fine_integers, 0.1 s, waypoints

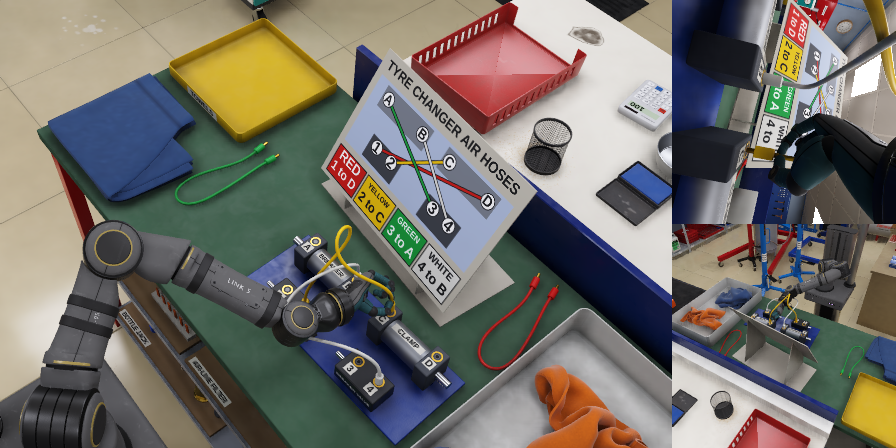R 631 -113 107, 64 -58 -51, 75 60 27, 0, tips 15 30 91, 17 44 93, 5 38 53. Base. Camera 36 -594 1315, 41 45 -80, 77 -63 4
63147,-11250,10731,10625,18252,-2446,0,1523,2997,9066,1732,4423,9268,520,3761,5344,0,0,0

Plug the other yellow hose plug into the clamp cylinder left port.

63143,-11232,10370,9691,17938,-2941,18,1523,3791,8770,1754,3691,8818,520,3761,5244,2,10,0
